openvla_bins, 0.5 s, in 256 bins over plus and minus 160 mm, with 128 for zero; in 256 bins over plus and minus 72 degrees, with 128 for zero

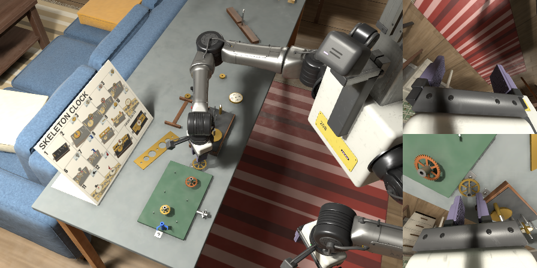R -7 71 1291, 0 60 80, -45 -72 53, 26. L 266 290 860, 0 61 80, -36 -74 57, 94. Base. Camera 1946, 0 -60 -80

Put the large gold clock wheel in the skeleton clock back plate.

127 132 130 128 128 128 71 128 128 128 128 128 128 255 128 128 128
